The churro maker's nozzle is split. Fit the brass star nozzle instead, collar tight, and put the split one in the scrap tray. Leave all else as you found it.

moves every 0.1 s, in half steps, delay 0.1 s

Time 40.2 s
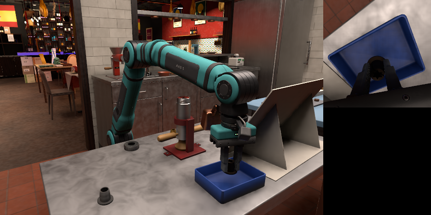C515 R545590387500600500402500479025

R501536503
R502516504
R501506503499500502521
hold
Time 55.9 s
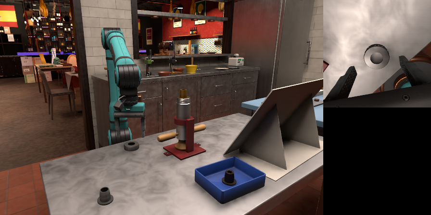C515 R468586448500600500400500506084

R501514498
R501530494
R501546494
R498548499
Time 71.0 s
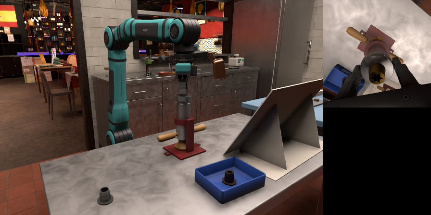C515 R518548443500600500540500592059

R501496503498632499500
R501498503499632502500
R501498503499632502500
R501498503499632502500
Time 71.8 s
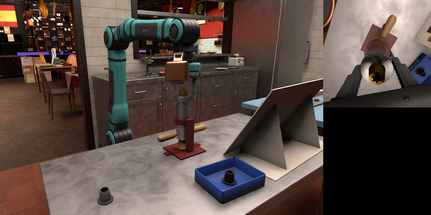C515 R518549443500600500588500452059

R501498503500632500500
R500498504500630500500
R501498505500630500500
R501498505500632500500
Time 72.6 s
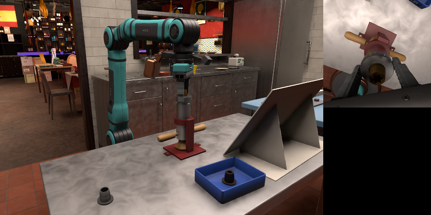C515 R518549443500600500453500412059

R502498504500518500514
R502498504500506500510
hold
hold
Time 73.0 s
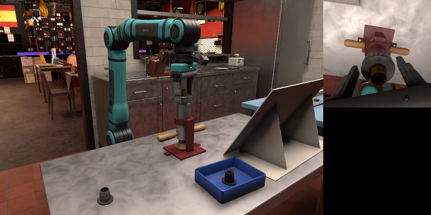C515 R518549443500600500442500419069

R499496502500492500500
R499496502500456500500
R499496502500414500500
R499496502500386500500
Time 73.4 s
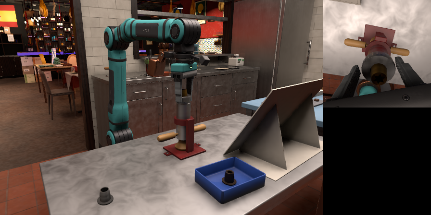C515 R518549443500600500455500411069

R499496502500378500500
R499496502500376500500
R499496502500376500500
R497498501500376500500
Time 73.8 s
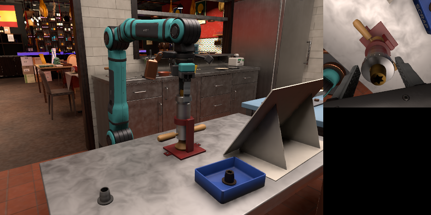C515 R518548443500600500530500405069

R497498501498376499500
R499498502498376499500
R499496502498376499500
R499496502500378500500
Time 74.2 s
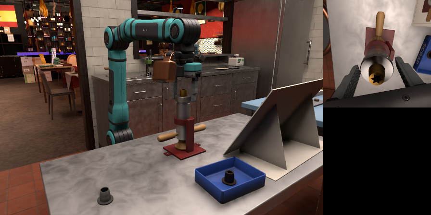C515 R518548443500600500584500446069

R497496501500378500500
R499498502500376500500
R499498502500376500500
R499500502500376500500
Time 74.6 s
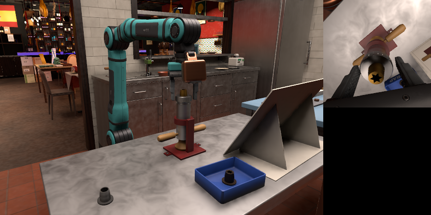C515 R518548443499600500595501531069

R497500501501376498500
R497498501501376498500
R499498502500378500500
R500498500500378500500
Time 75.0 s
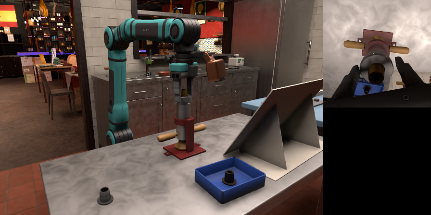C515 R518548443500600500553500585069

R500498500500376500500
R499498502500376500500
R499496502500376500500
R498496503502376501500
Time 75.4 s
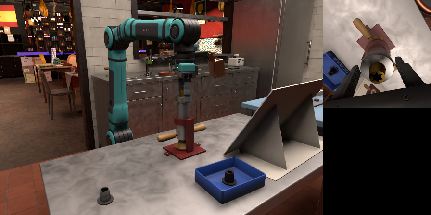C515 R518548443500600499468501595069

R499496502502384501500
R499498502502420501500
hold
hold
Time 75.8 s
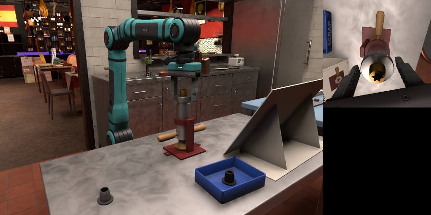C515 R518548443500600500418500557069

R499498502500500500460
R499498502500500500460
R499498502500500500460
R500498500498500499490
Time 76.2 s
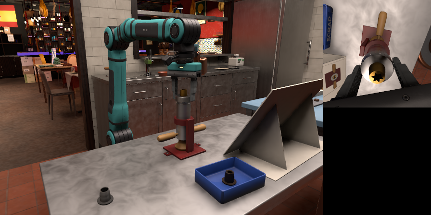C515 R518548443499600500417500556059

R500498500498500499490
R500498500500500500490
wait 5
R500498500498546499500
R500498500498594499500
R499498502498626499500
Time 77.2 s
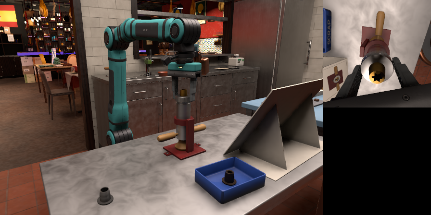C515 R518548443499600500434500575059

R499498502498630499500
R499498502498630499500
R499498502498630499500
R499498502498630499500
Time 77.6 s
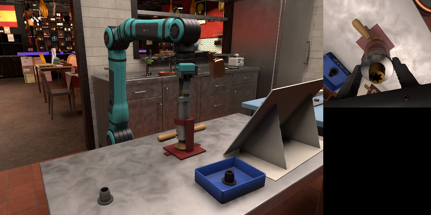C515 R518548443500600500510500599059

R499498502498630499500
R498498503498630499500
R498498503497630501500
R498498503499630502500
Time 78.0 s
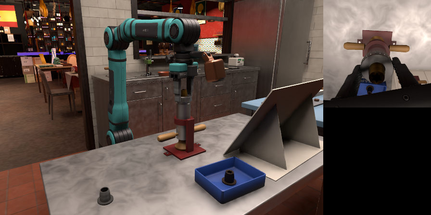C515 R518548443500600500580500559059

R498498503499630502500
R500498504499630502500
R500498504499630502500
R500498504499630502500
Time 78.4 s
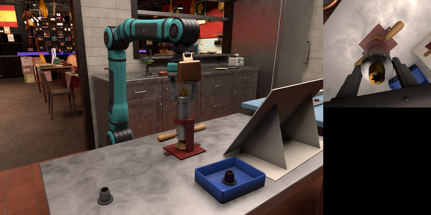C515 R518548443500600500598500481059

R500498504500630500500
R500498504500630500500
R500498504500630500500
R500498504500630500500
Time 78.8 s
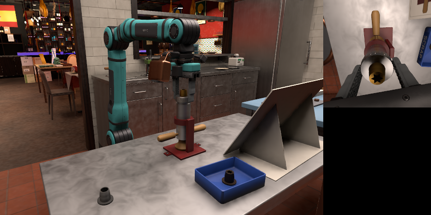C515 R518548443500600499552499415059

R500498504500630500500
R500498504501630498500
R501498503501626498500
R501498503501602498500
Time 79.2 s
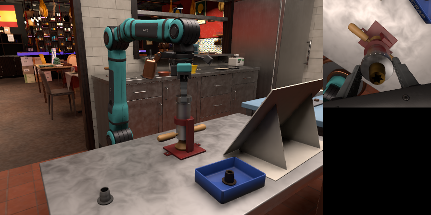C515 R518549443500600499473499404059

R501498503500574500500
R501496503500540500500
R501496503500518500514
R501496503500504500510
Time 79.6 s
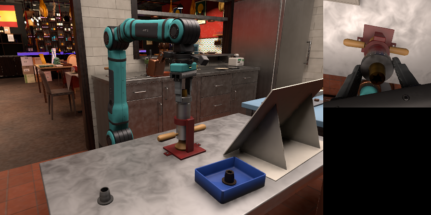C515 R518549443500600500442499419061

hold
R499498502
R499498502501492498500
R499498502500456500500
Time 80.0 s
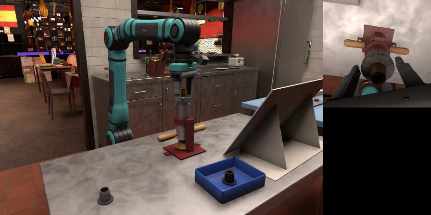C515 R518548443500600500443500418069

R499498502500414500500
R499498502500386500500
R499500502500378500500
R499500502500376500500
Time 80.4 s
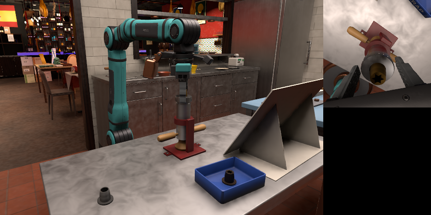C515 R518549443500600500501500400069

R499498502500376500500
R499498502500376500500
R499496502498376499500
R499498502498376499500
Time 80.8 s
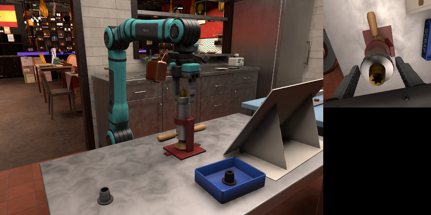C515 R518549443500600500572501430069

R499496502498376499500
R499498502500376500500
R499498502500378500500
R499498502500378500500
